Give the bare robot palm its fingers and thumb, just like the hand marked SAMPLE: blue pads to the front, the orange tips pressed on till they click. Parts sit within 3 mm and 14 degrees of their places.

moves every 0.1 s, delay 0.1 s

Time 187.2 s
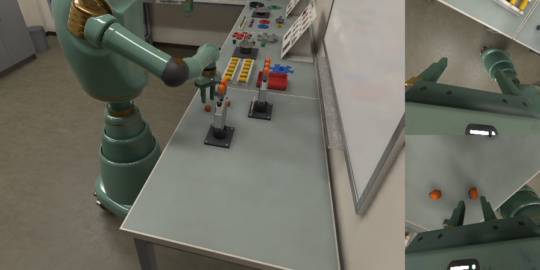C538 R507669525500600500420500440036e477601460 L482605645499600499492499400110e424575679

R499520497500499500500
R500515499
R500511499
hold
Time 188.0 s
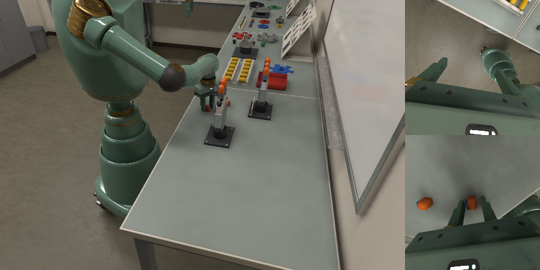C538 R506677524500600500420500440022e475605461 L482605645499600499492499400110e424575679

hold
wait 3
R500489500501498500500
R500480500501495501500
R500478499502489502500
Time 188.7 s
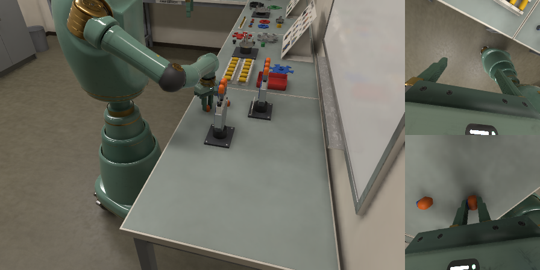C538 R506674524500600501422500438021e476603460 L482605645499600499492499400110e424575679

R500482499503484503500
R500485500503481503500
R500487499503481504500
R500487499503481504500
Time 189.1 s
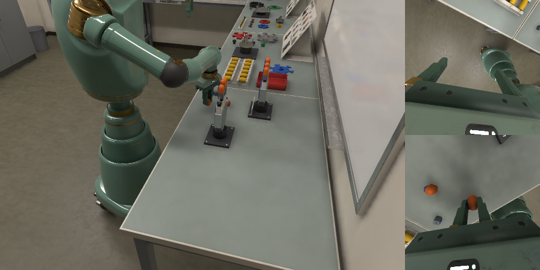C538 R506666524495600504439500421021e478598458 L482605645499600499492499400110e424575679

R501487498503481505500
R501488498502481505500
R501488498502482505500
R501488497501482505500
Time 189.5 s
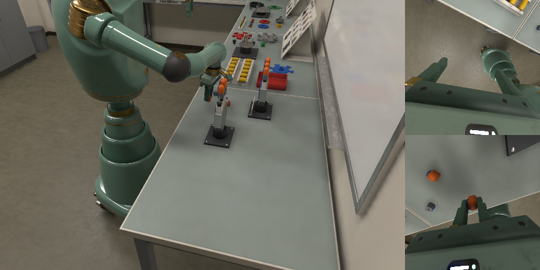C538 R507661523486599505463500407021e481593458 L482605645499600499492499400110e424575679

R501487496501481505500
R501488496501481505500
R502488496500481505500
R503488495500481505500
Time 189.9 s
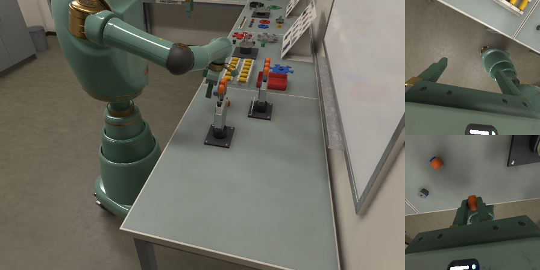C538 R507656521478597502490500401021e483587461 L482605645499600499492499400110e424575679

R503488495500482505500
R503489494499482505500
R504489494499481505500
R505489493498481505500
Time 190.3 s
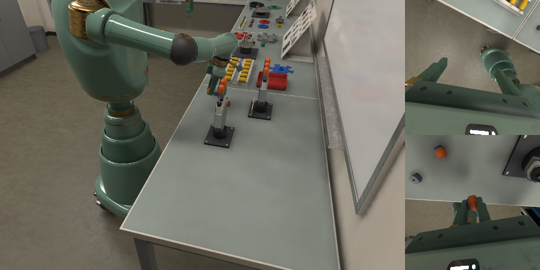C538 R509651519471595495518500402021e486580465 L482605645499600499492499400110e424575679

R505489493498481505500
R505490492498481505500
R505490492497481505500
R506490492497481504500
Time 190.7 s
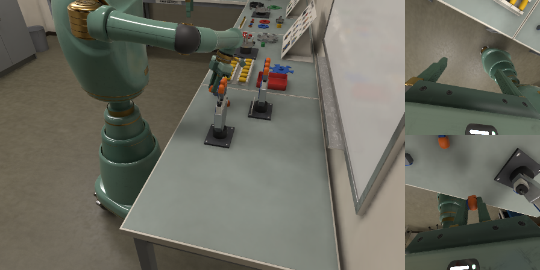C538 R511647516466593484544500410021e488574471 L482605645499600499492499400110e424575679

R507490492497481504500
R507491492496481504500
R508491491496481504500
R508491491496482504500
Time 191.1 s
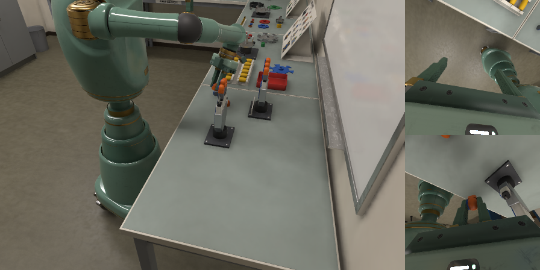C538 R514643513467590470568500426021e489569478 L482605645499600499492499400110e424575679

R508491491496482503500
R509492491496481503500
R510492490495481503500
R510492491495481502500
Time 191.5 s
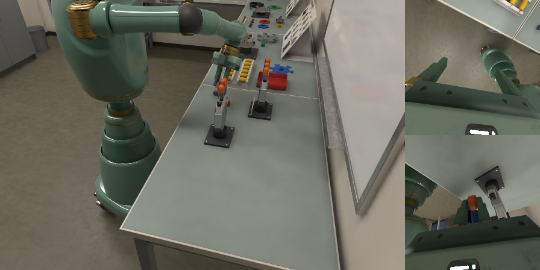C538 R518639509473586457585501448021e489564484 L482605645499600499492499400110e424575679

R511492490495481502500
R513492489496484502500
R513492488497488501500
R509494492498493500500
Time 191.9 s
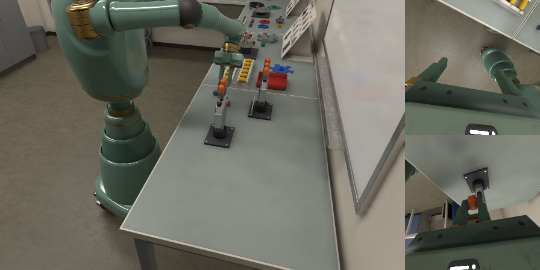C538 R523636505483582446596501470021e489560486 L482605645499600499492499400110e424575679

hold
hold
hold
hold
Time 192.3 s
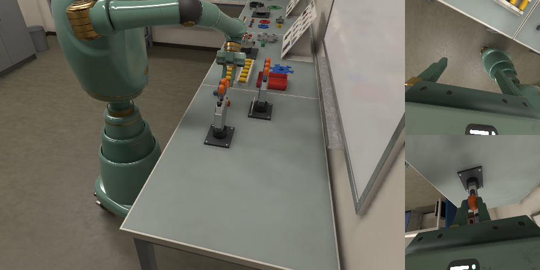C538 R525635503485581444597500474021e489560486 L482605645499600499492499400110e424575679

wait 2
R498505497
R498511494
R498513493
R498511493
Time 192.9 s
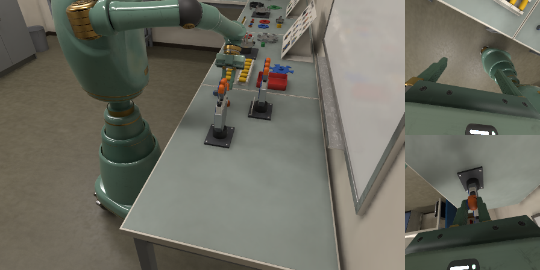C538 R524639502485581444597500474021e489562485 L482605645499600499492499400110e424575679

R498508494
R498507495
R498504497
hold
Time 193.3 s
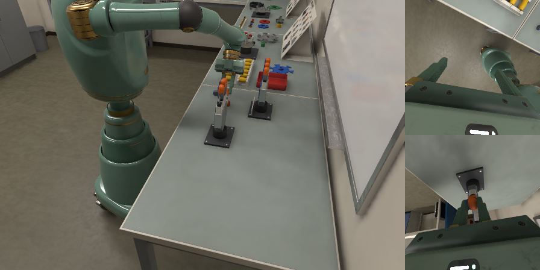C538 R524642499485581444597500474021e489564483 L482605645499600499492499400110e424575679

hold
hold
R499502499
R498504497
R498505497
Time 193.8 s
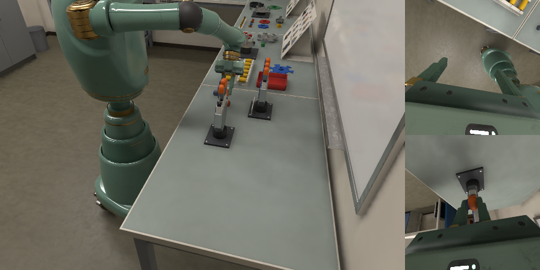C538 R524643499485581444597500474021e489564483 L482605645499600499492499400110e424575679

R498505497
hold
hold
hold
R498503499
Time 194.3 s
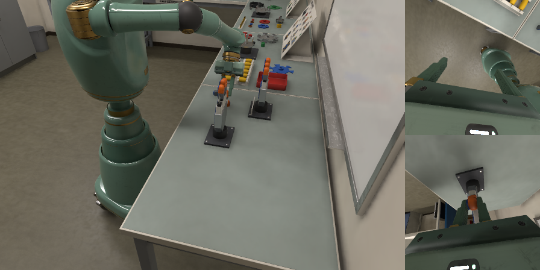C538 R524643499485582444597500474021e489564482 L482605645499600499492499400110e424575679

R499501500
R499500501
hold
hold
R499500501500500501515
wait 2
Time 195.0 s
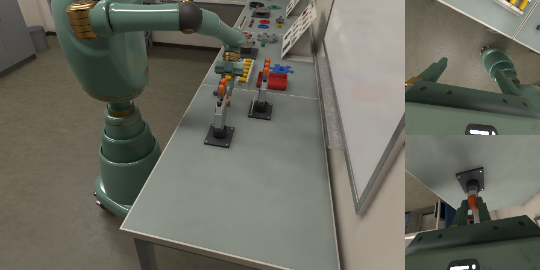C538 R524643499485582444597501474036e489564483 L482605645499600499492499400110e424575679

hold
R500498500
R501490506
R502481514500499499500
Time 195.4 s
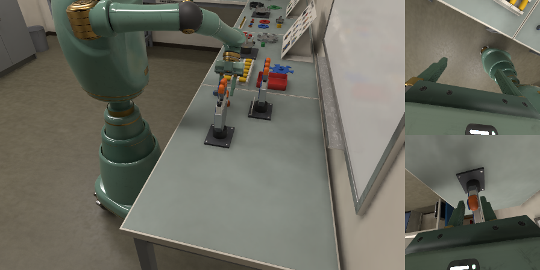C538 R524641500485582444597501474036e489563484 L482605645499600499492499400110e424575679

R502480528504496499500e499492510
R499485538508492498500
R497496543511489498500
R494507545513488498500
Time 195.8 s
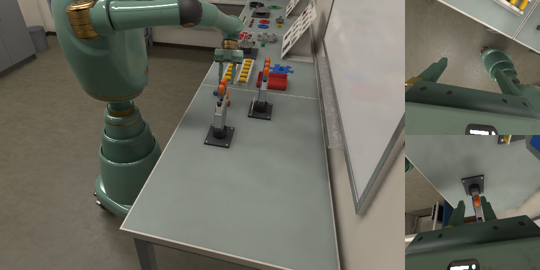C538 R524636514492587451599500485036e488561488 L482605645499600499492499400110e424575679

R493518543514487499500
R493524541515487499500
R492527539515487500500
R492529538515487501500
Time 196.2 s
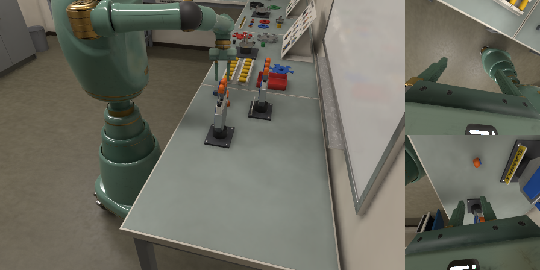C538 R521645532501595469600500504036e488567490 L482605645499600499492499400110e424575679

R492530537515487501500
R492530537515487502500
R493531537515487502500
R493531535514488502500
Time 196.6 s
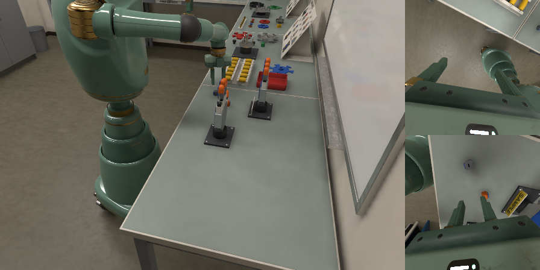C538 R518658548502599490597501523036e487579493 L482605645499600499492499400110e424575679

R493527530510491502500
R495521522506495501500
R497512512503498500500
R499504504
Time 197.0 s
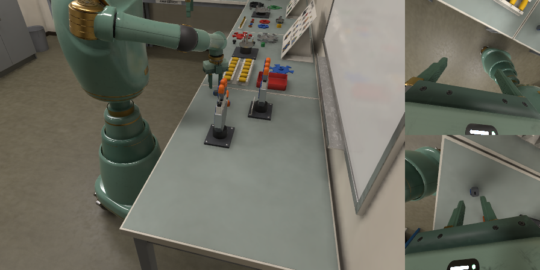C538 R516667557500600500595500532036e484587498 L482605645499600499492499400110e424575679

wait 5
R500500499
hold
R500500500
hold
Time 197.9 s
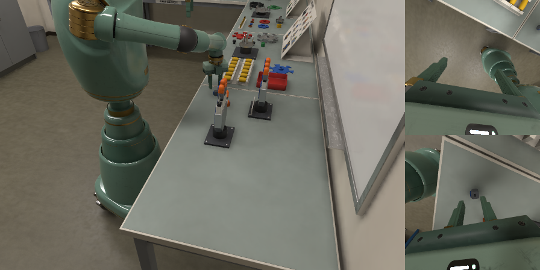C538 R516667557500600500595500532036e484587498 L482605645499600499492499400110e424575679

hold
R501508502500504500500
R503517504500509500500
R503519504500508500500
R502516503500505500500
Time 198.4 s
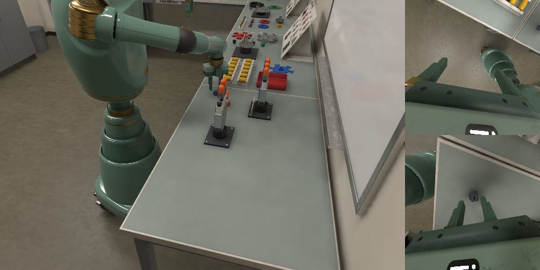C538 R517672559500600500597500524036e482591502 L482605645499600499492499400110e424575679

R501512501
R500509500
R500505500
hold
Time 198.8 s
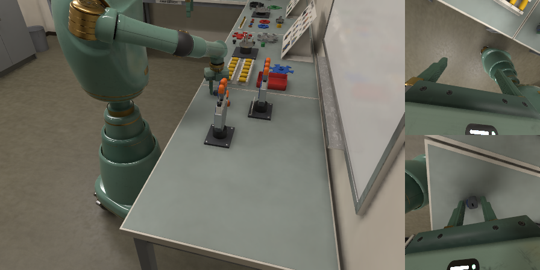C538 R517677559500600500598500521036e480594504 L482605645499600499492499400110e424575679

hold
R499499500501500500464
hold
hold
